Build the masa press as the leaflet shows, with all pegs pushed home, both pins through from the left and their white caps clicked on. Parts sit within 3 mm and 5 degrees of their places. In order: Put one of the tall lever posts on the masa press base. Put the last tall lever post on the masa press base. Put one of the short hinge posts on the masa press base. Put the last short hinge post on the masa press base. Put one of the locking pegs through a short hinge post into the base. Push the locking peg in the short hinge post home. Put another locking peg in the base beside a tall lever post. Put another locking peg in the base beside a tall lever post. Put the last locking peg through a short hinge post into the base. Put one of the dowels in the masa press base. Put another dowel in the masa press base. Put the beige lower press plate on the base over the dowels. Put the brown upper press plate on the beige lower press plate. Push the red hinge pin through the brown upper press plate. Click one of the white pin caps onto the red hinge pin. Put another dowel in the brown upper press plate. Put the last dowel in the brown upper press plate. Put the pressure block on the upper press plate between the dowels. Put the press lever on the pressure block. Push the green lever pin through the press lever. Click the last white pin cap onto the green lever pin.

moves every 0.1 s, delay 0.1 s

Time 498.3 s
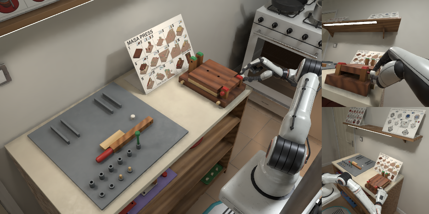C545 R615746560413549496455423546004t521549676i522586678m509564590r486561580l469559572e651678480

R498500497500499500500
R497499496
R497499496
R497499497
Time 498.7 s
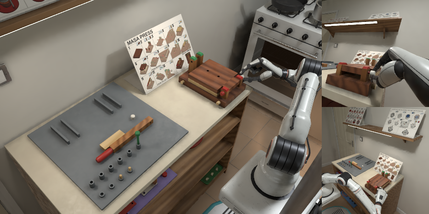C545 R614746559413549496455423546004t521549676i522586678m509564590r486561580l469559572e650677480

R497499497
R497499497
R498499497
R498499497
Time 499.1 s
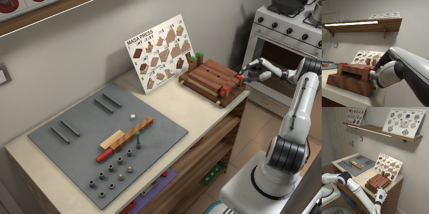C545 R613746558413549496455423546004t521549676i522586678m509564590r486561580l469559572e650676480

R498499497
R498499497
hold
R499499498
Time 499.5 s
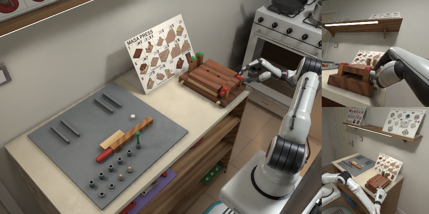C545 R612746557413549496455423546004t521549676i522586678m509564590r486561580l469559572e650675480

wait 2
Rt502515496i503484495
Rt501505499i501495499
Rt500499500i500501500
Rt500499500
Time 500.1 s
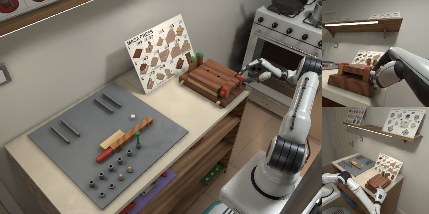C545 R612746557413549496455423546007t521547677i522588678m509564590r486561580l469559572e650675480

Rt500498500i499502500
Rt500498500i499502500
Rt500497500i499503500
Ri500502500
Rt500497500m500501504r500500504l501497503
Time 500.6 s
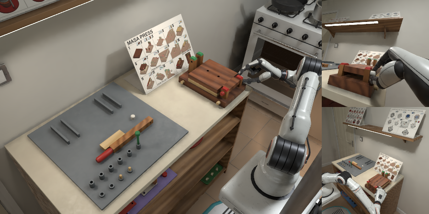C545 R612746557413549496455423546012t521544677i521591678m509564589r486561580l469559572e650675480

Rm500500507r500499506l501497507
Rm500496509r500495507l500498505
Rm499498509r500497507l500499503
Rt501499500m499502505r500500505l501500502
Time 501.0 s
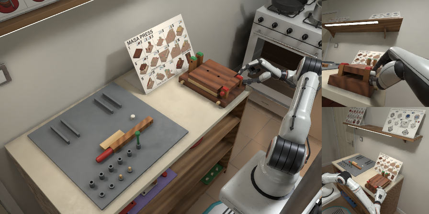C545 R612746557413549496455423546012t521542676i522591678m509561599r486557588l469556578e650675480

Ri499500500m500502505r500501505l501500502
R500499500r500500503l501500502
R502499502l500500502
R505499504m499499502r500499501l500500503
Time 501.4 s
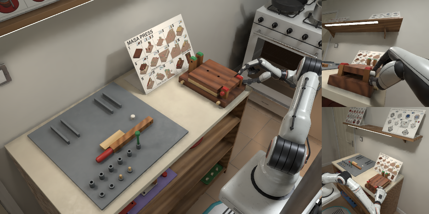C545 R613746558413549496455423546014t521541677i521591678m509563604r486558593l470555581e650676480

R509498507i500501500
R512496509500500499500l500500503
R513492509500500498500
R511487507500501497500
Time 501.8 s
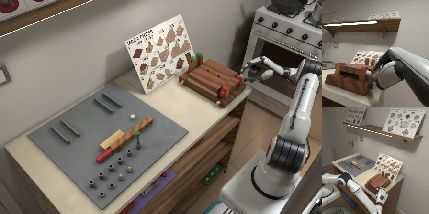C545 R618745561414550495453424546014t522541677i522592678m509562605r486557593l469555585e652679480

R508482504499502496500
R505478500499503494500
R503475499499503493500
R502475500499503492500
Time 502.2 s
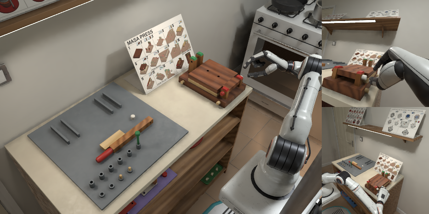C545 R621737563418556497449429549014t522541677i522592678m508562605r486557593l469555585e651671477

R502477501498502493500
R502480501499502494500
R502485500499502495500
R501489499499501497500
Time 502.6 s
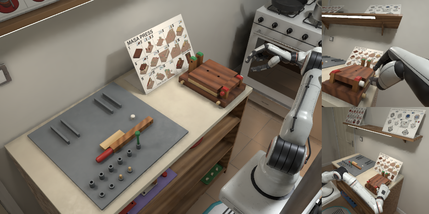C545 R622729563423564498445435552014t522541677i522592678m508562605r486557593l469555585e649663472

R500494499500500498500
hold
hold
hold
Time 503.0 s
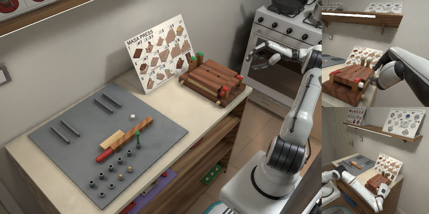C545 R622727564424565498443436552014t522541677i522592678m508562605r486557593l469555585e648662471

R500499499t497480500i503506500m500498503r499499505l501500505
Rt495473501i502514502m500502507r499501507l501501506
Rt495471501i503514502m499502507r498501507l499500506
Rt496479501i504514502m499503507r498501507l499501506
Rt497483500i505514501m499503507r498502507l499501506
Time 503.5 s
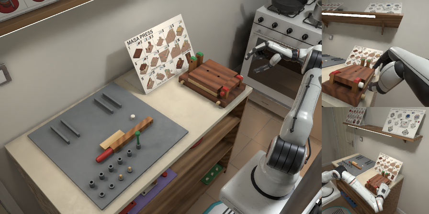C545 R622727564424565498443436552051t517512678i525606680m508563613r484557601l469556592e648662471

Rt497483498i505513500m500503507r499502507l499501506
Rt497482497i504514500m500504507r500503507l499502506
Rt497482495i502514499m500504507r500503507l499502506
Rt498485495i501514498m500504507r500503507l499503506
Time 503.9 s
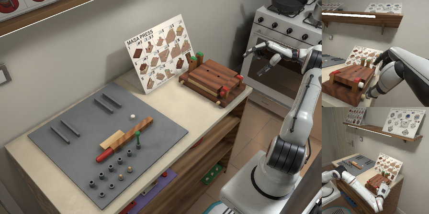C545 R622727564424565498443436552085t513489676i531624681m508567622r483560611l468557600e648662471

Rt499489496i501514498m500505507r500504507l499503506
Ri501513498m500505507r500504507l500503506
Ri501513497m499505507r500504507l500504506
Ri501513496m499506507r500505507l500504506
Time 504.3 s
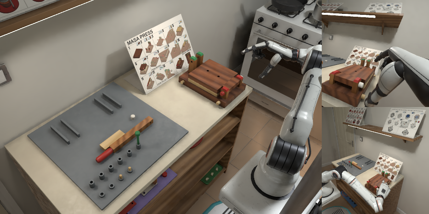C545 R622727564424565498443436552111t511476671i532642678m507574632r484564619l467561608e648662471

R499497498499502498500i501512496m499506507r500505507l500504506
R498495497497504495500i501512495m500507507r500505507l500505506
R497492496494506492500i501511495m500507506r500506507l500505505
R496491496492507489500i501510495m501508506r500506507l500506505
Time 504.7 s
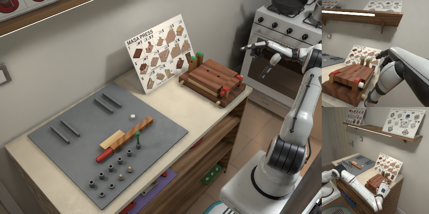C545 R622726563427569498443441556124t511475671i534658672m506582641r483570629l466567616e646656468

R496489496492508487500i501511494m501508506r500507506l500506505
R496488496491509486500i501511494m500508506r500507506l500506505
R496487495491509486500i501511493m500509505r500507506l500506505
R495488495491509486500i501511493m500509505r499508506l499507505
